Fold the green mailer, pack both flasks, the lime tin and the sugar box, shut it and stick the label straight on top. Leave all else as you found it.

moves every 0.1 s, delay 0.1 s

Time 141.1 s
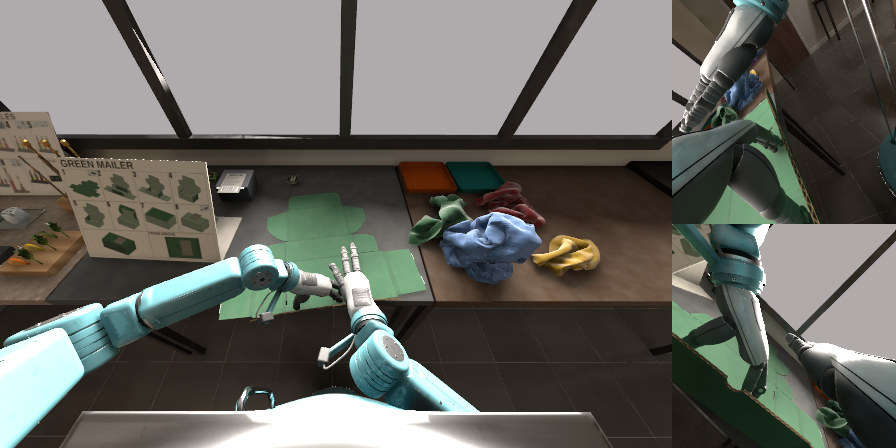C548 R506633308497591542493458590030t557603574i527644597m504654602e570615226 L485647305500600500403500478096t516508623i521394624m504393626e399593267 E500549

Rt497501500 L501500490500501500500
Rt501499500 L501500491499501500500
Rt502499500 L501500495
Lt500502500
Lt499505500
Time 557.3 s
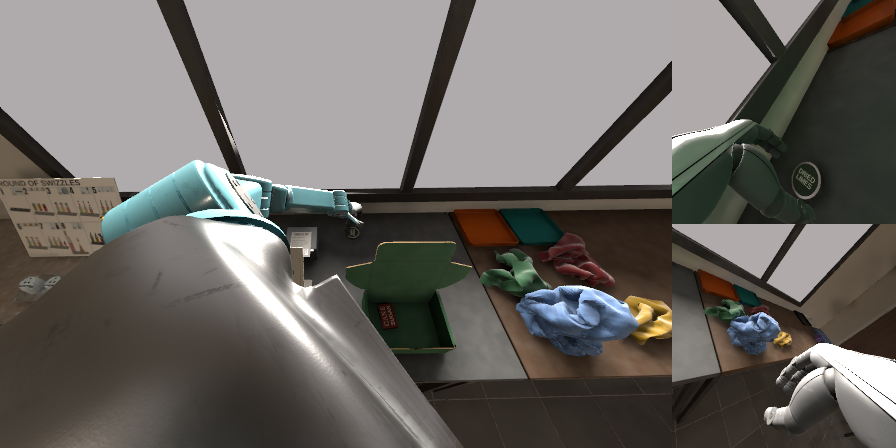C548 R617624230508600505584491554032t515523624i521570625m504570625e582583141 L513670394500600500452500412079t515500625i521406626m504406625e449584339 E557549

L501500501
L501500501
hold
hold
hold
L502510502
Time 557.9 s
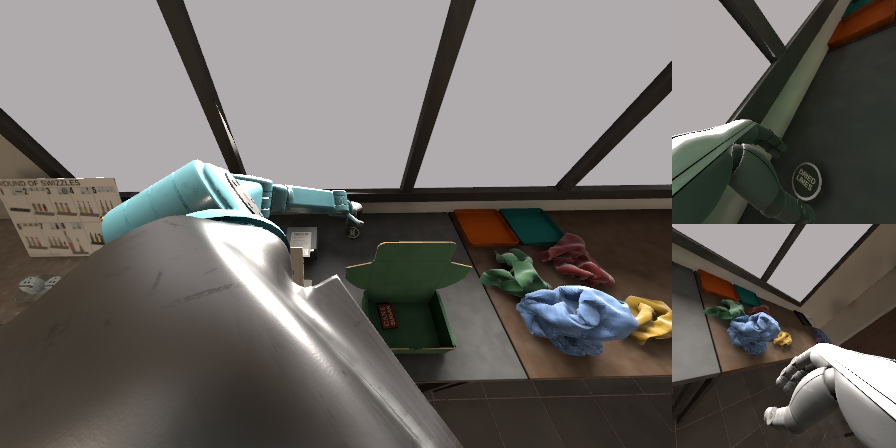C548 R617624230508600505584491554032t515523624i521570625m504570625e582583141 L513670394500600500452500412079t515500625i521406626m504406625e449584339 E557549

L503519503
L504523503
L502523502
L501523501
L500522501
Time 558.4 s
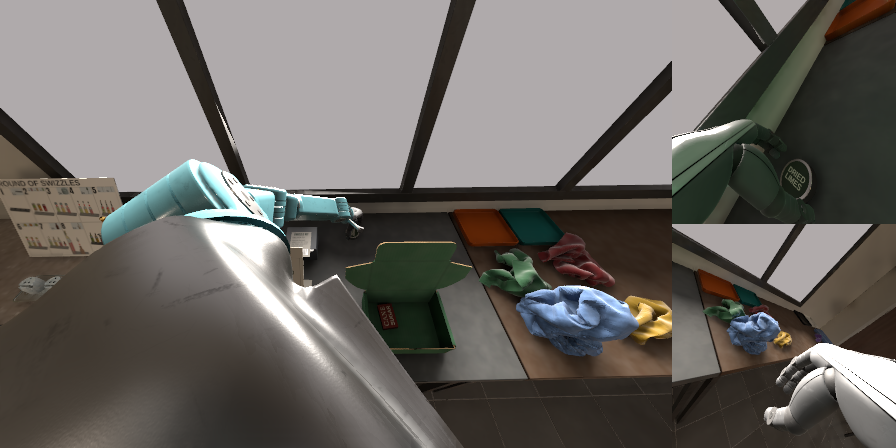C548 R617624230508600505584491554032t515523624i521570625m504570625e582583141 L514682395500600500452500412079t515500625i521406626m504406625e459591336 E557549

L500514501
hold
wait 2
Lt500498500i500502500m500503500
Lt500496500i500504500m500505500
Li500504500
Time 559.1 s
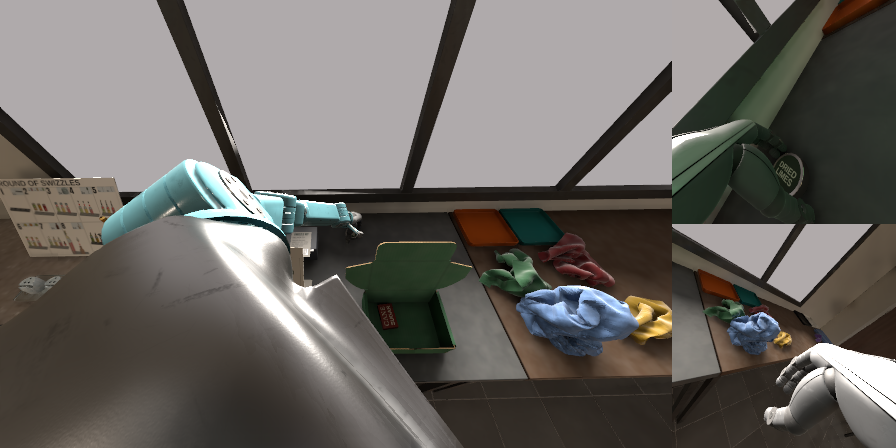C548 R617624230508600505584491554032t515523624i521570625m504570625e582583141 L514685396500600500452500412078t515500625i521406626m504407625e462592334 E557549

Lt500496500i500504500m500505500
Lt500496500i500504500m500505500
Li500504500m500505500
Lt500497500i500504500m500505500
Lt500497500i500505500m500505500
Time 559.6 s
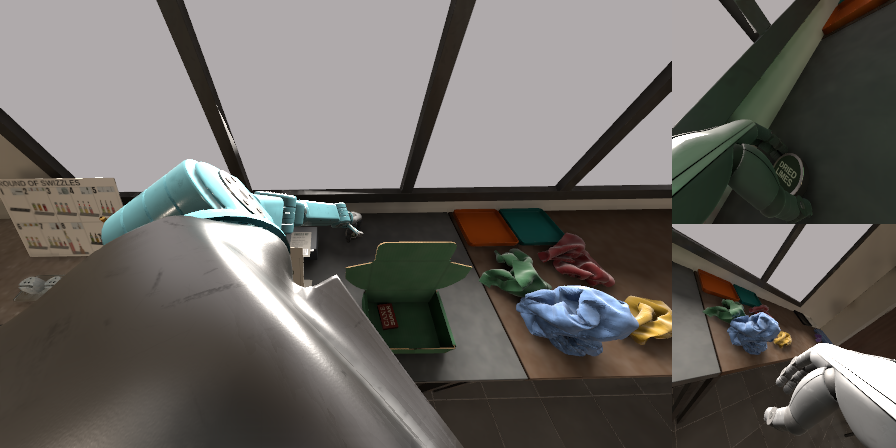C548 R617624230508600505584491554032t515523624i521570625m504570625e582583141 L514685396500600500452500412064t515494625i521413626m504415625e462592334 E557549

Lt500497500m500505500
Lt500496500i500505500m500505500
Lt500496500i500505500m500505500
Lt500496500i500505500m500502500
Lt500501500i500505500m499500500
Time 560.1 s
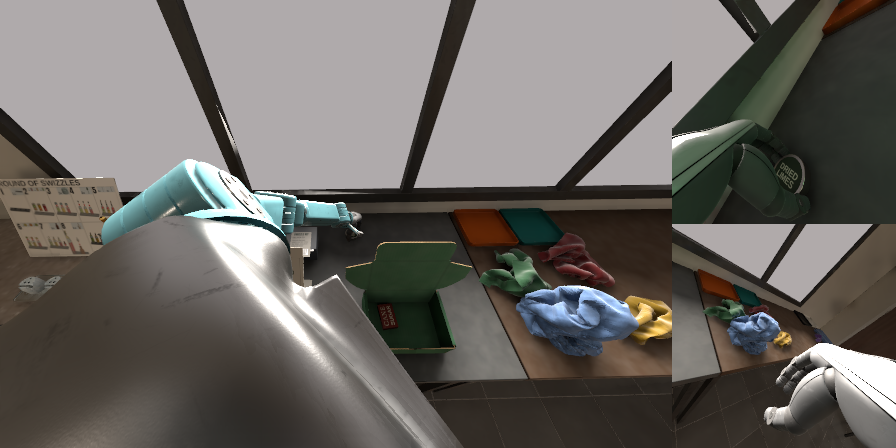C548 R617624230508600505584491554032t515523624i521570625m504570625e582583141 L514685396500600500452500412055t515491625i521421626m504421626e462592334 E557549

Li500505500m500499500
Lt500496500i500502500m500502500
Lt501488499i500504499m500504499
Lt501483499i499506499m500506499
Lt501486499m500505499
Lt500485499i499509499m500507499
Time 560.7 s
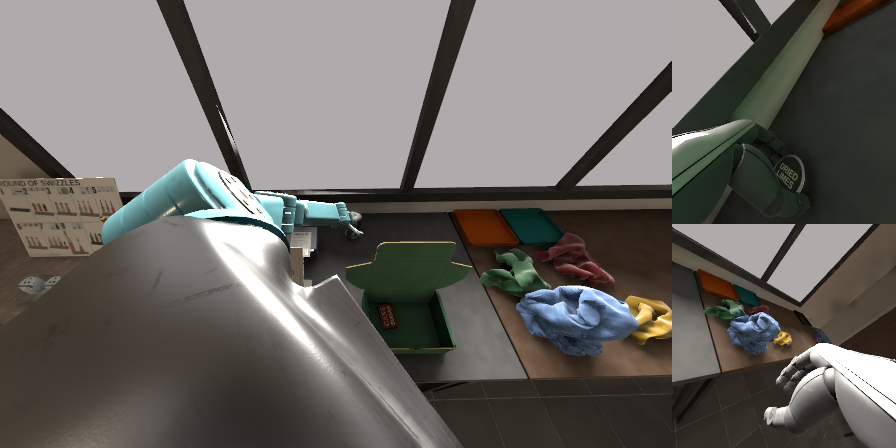C548 R617624230508600505584491554032t515523624i521570625m504570625e582583141 L514685396500600500452500412052t515489624i521423625m504422625e462592334 E557549

L500497500
L499484499500501500500
L497469497500502500500
L498462492500504500500e466476514
L501461488500505500500
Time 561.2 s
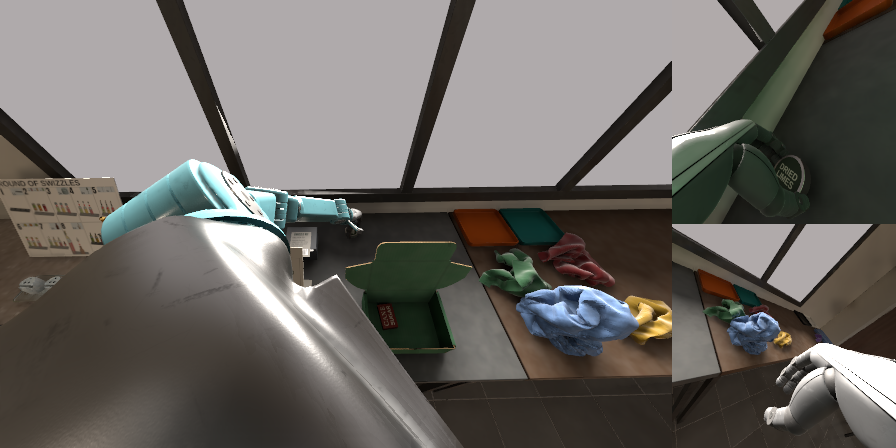C548 R617624230508600505584491554032t515523624i521570625m504570625e582583141 L514676395500600500451500413051t515489625i521423625m504423626e452586338 E557549

L504463485499506500500
L508464484499507500500
L509465481499508501500
L509464480500508500500
L507464479500508500500
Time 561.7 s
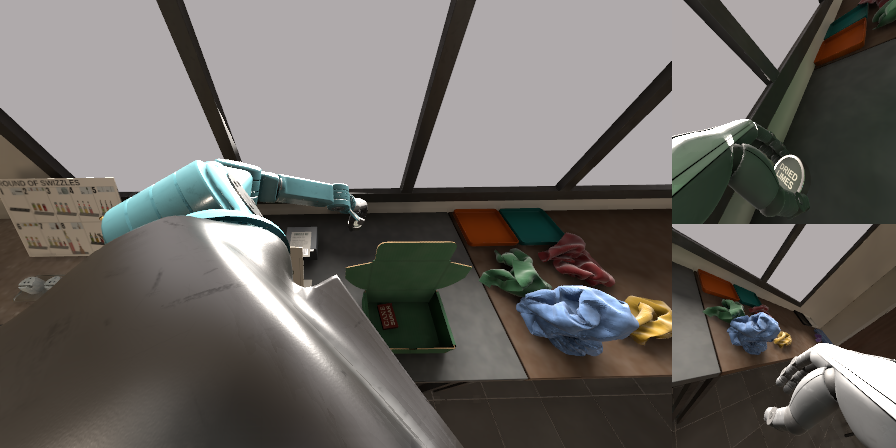C548 R617624230508600505584491554032t515523624i521570625m504570625e582583141 L517657386500600500440500420051t515489625i521423625m504423626e441574342 E557549

L506464479499508500500
L505465480499508500500
L506466480499508500500
L509468478499508500500
L512469476499508500500
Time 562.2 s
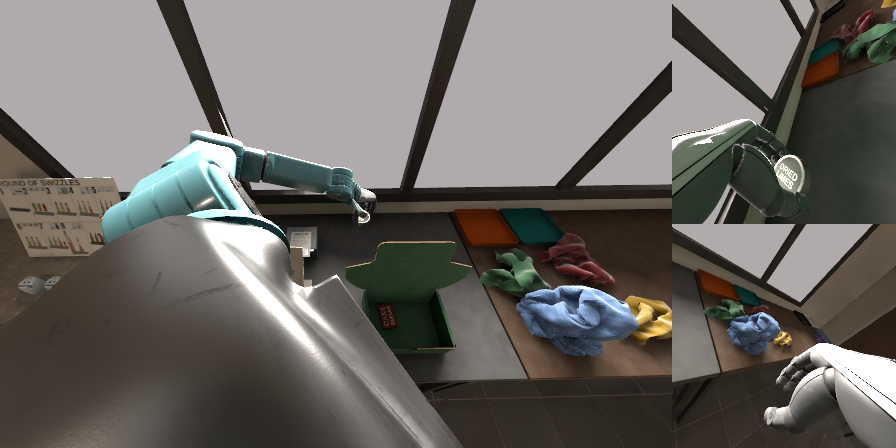C548 R617624230508600505584491554032t515523624i521570625m504570625e582583141 L520638376500600500429500429051t515489625i521423625m504423626e436562345 E557549

L513471474500508500500
L514473474500507500500
L514474472500507500500
L513473471499507500500
L512473473499507500500
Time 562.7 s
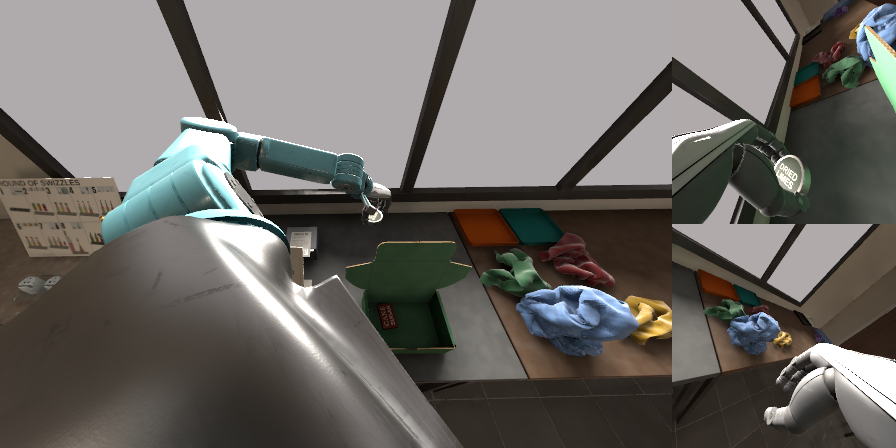C548 R617624230508600505584491554032t515523624i521570625m504570625e582583141 L527623361500600501420500439051t515489625i521423625m504423626e436558346 E557549

L513474475500507500500
L514475475500507500500
L515474474499507500500
L514473474499507500500
L513474474500507500500
